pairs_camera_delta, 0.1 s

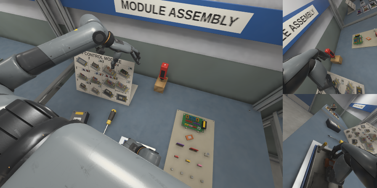R -60 312 685, -2 51 86, -78 -55 30, 11, tips 17 27 107, 26 64 110, 6 45 64, -13 42 57. L -76 -149 621, 0 56 83, -93 30 -21, 96, tips 17 20 118, 29 -109 122, 6 -114 121, -19 -114 117. Base. Head 29 56. Camera 1619, 0 -56 -83

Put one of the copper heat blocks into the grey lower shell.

R: position x=+0 y=+1 z=+1 grip=-11 thumb thumb_x=+0 thumb_y=+5 thumb_z=-1 index index_x=-1 index_y=-7 index_z=-3 middle middle_x=+0 middle_y=-1 middle_z=+1 ring ring_x=+0 ring_y=+0 ring_z=+0 | L: position x=+0 y=+0 z=+0 grip=-1 thumb thumb_x=+0 thumb_y=+0 thumb_z=-1 index index_x=+0 index_y=-4 index_z=-3 ring ring_x=+0 ring_y=+1 ring_z=+1 | base forward=+0 left=+0 turn_left=+0.0 | head pan=-0.1 tilt=+0.0
